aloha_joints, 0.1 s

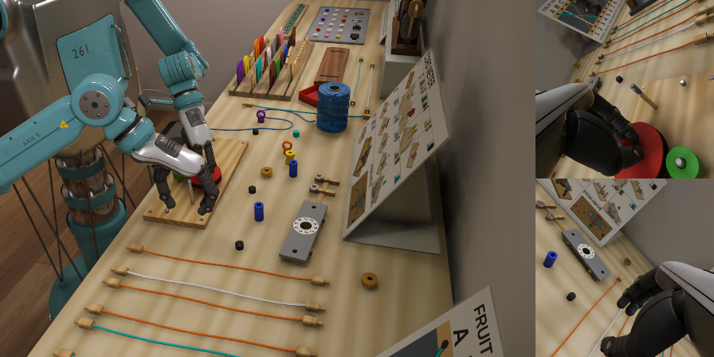R joints 32 47 -19 117 44 -83 22, 495 -292 161, 0 0 -100, 98 20 -1, 41, tips 15 19 124, 21 75 125, 4 75 125. L joints 37 8 -60 107 15 -80 28, 403 -65 65, 0 0 -100, -77 64 0, 9, tips 17 -33 124, 21 -53 125, 4 -60 124. Torso joints 325. Base. Camera 814 -808 643, -26 77 -59, 95 31 -1
[0.648, 0.140, -1.052, 1.872, 0.270, -1.402, 0.482, 0.09, 0.017, -0.033, 0.124, 0.021, -0.053, 0.125, 0.004, -0.060, 0.124, 0.557, 0.827, -0.326, 2.037, 0.776, -1.446, 0.384, 0.42, 0.015, 0.019, 0.124, 0.021, 0.075, 0.125, 0.004, 0.075, 0.125, 0.325, 0.000, 0.000, 0.000]

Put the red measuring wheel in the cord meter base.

[0.648, 0.140, -1.052, 1.870, 0.272, -1.402, 0.481, 0.08, 0.017, -0.032, 0.124, 0.021, -0.054, 0.125, 0.004, -0.061, 0.125, 0.558, 0.826, -0.326, 2.036, 0.776, -1.447, 0.383, 0.42, 0.015, 0.019, 0.124, 0.021, 0.075, 0.125, 0.005, 0.075, 0.125, 0.325, 0.000, 0.000, 0.000]
